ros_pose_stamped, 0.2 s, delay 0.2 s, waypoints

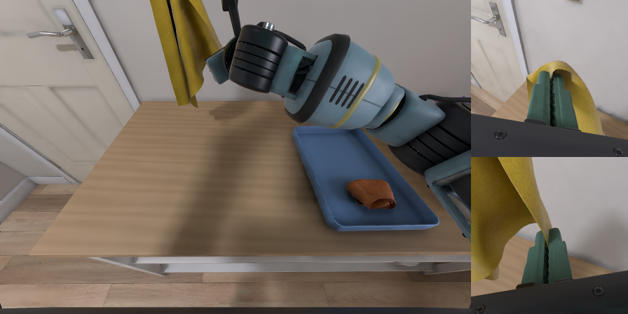R 691 30 1019, 93 30 -22, 36 -85 37, 2. L 670 127 1188, 77 53 -36, 47 -85 -25, 2. Base. Head 0 49. Camera 239 0 1146, 66 0 -75, 0 -100 0
right_pose: {position: {x: 0.6912, y: 0.0300, z: 1.0191}, orientation: {x: 0.732, y: 0.268, z: 0.626, w: 0.027}}
right_gripper: {position: 0.0020}
left_pose: {position: {x: 0.6703, y: 0.1274, z: 1.1881}, orientation: {x: -0.813, y: -0.137, z: -0.513, w: 0.240}}
left_gripper: {position: 0.0024}
base: {forward: 0.0000, left: 0.0000, turn_left: 0.000}
head: {pan: 0.000, tilt: 0.848}

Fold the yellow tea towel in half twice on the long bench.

right_pose: {position: {x: 0.7013, y: 0.0071, z: 1.0317}, orientation: {x: 0.721, y: 0.333, z: 0.604, w: 0.067}}
right_gripper: {position: 0.0036}
left_pose: {position: {x: 0.6810, y: 0.1325, z: 1.1832}, orientation: {x: -0.814, y: -0.010, z: -0.518, w: 0.262}}
left_gripper: {position: 0.0015}
base: {forward: 0.0000, left: -0.0002, turn_left: 0.000}
head: {pan: -0.013, tilt: 0.846}
